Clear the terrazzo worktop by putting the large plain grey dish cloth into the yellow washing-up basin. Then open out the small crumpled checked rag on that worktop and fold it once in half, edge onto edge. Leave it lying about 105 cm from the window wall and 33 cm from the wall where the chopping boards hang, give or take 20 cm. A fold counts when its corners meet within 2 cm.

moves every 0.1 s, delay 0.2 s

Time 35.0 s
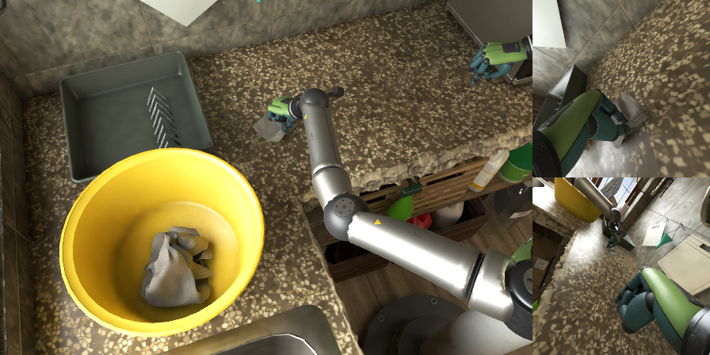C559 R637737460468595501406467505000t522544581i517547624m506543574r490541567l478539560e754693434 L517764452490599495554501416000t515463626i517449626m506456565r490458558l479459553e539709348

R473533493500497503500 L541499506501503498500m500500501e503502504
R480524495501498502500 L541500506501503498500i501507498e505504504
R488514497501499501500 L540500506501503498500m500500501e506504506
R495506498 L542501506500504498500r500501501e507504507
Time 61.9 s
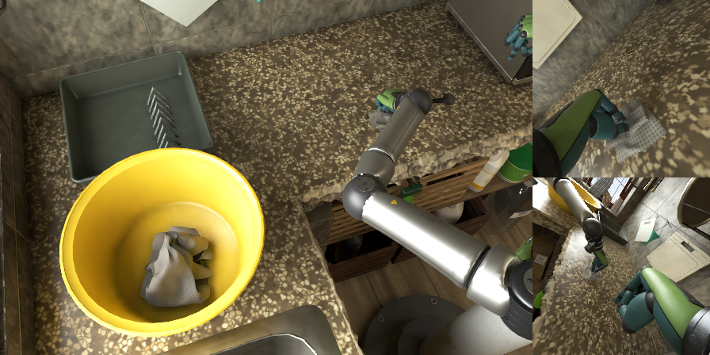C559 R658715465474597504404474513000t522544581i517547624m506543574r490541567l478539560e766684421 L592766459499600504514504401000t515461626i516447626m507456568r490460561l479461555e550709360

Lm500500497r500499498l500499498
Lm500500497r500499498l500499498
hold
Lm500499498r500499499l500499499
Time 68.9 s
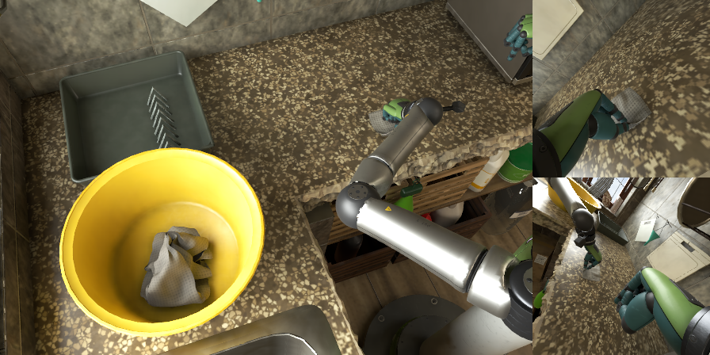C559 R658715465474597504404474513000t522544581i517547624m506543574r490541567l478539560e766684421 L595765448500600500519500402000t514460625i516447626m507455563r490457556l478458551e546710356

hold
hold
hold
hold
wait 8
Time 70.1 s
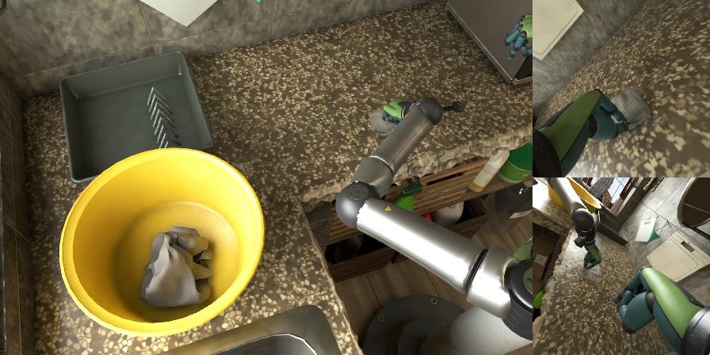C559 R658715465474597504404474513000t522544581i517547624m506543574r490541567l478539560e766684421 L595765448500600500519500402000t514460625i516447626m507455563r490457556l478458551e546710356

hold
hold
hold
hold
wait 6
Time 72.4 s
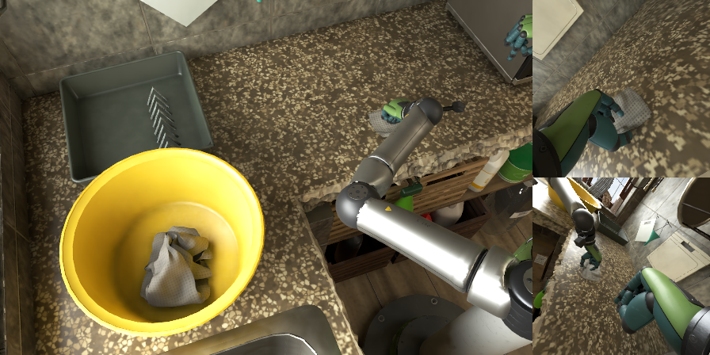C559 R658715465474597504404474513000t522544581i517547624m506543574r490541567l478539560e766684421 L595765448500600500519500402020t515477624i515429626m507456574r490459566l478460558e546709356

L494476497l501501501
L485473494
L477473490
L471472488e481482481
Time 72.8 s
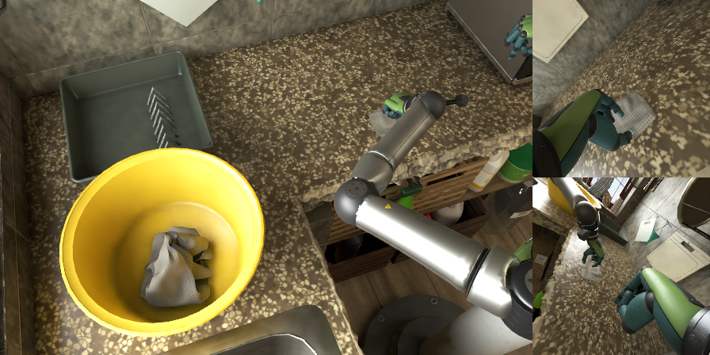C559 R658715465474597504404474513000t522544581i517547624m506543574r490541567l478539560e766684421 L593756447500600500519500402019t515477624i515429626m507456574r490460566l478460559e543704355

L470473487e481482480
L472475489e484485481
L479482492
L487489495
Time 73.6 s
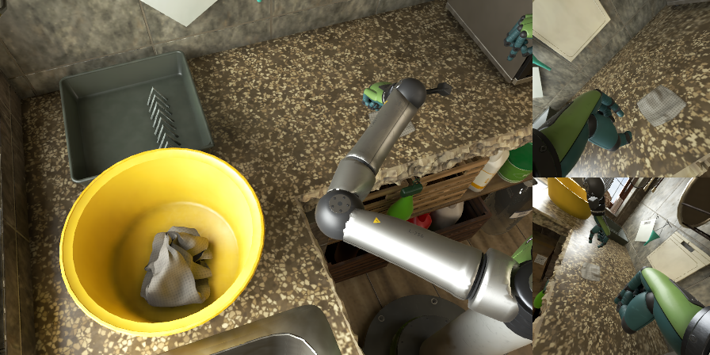C559 R658715465474597504404474513000t522544581i517547624m506543574r490541567l478539560e766684421 L576740440500600500519500402019t515477624i515429626m507456574r490460566l479461559e533696344

hold
hold
hold
hold
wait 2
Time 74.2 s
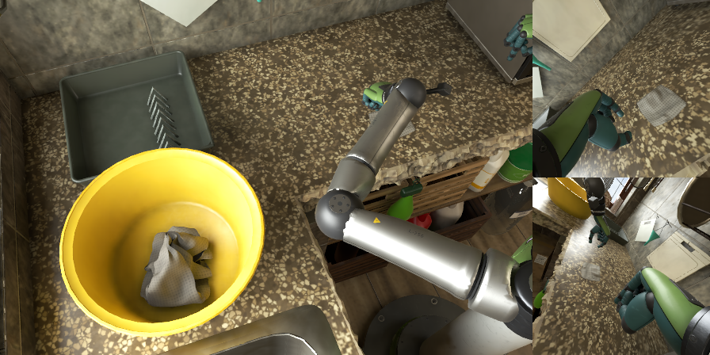C559 R658715465474597504404474513000t522544581i517547624m506543574r490541567l478539560e766684421 L576740440500600500519500402019t515477624i515429626m507456574r490460566l479461559e533696344

hold
hold
hold
hold
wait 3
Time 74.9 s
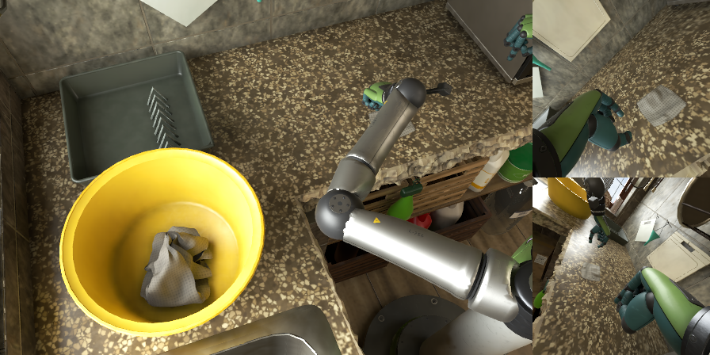C559 R658715465474597504404474513000t522544581i517547624m506543574r490541567l478539560e766684421 L576740440500600500519500402019t515477624i515429626m507456574r490460566l479461559e533696344

done
